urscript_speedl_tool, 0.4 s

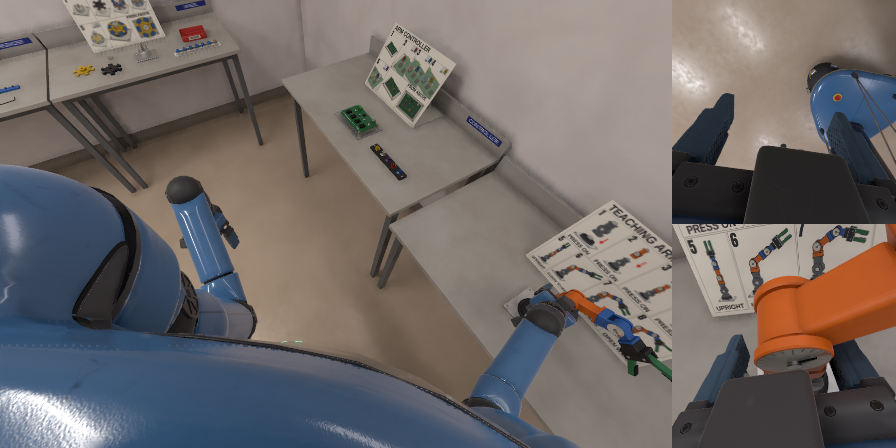R 663 812 233, 73 53 42, 50 0 -87, 76. L -350 727 396, 0 100 0, 94 0 -34, 94. Base. Camera 1681, 0 85 52, 100 0 0

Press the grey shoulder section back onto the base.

speedl(in_tool([0.000, -0.001, 0.001, 0.00, 0.01, 0.00]), a=5) # right
rq_move(158) # right
speedl(in_tool([0.000, 0.000, 0.000, 0.00, 0.00, 0.00]), a=5) # left
rq_move(0) # left
set_base([0.000, 0.000, 0.000])
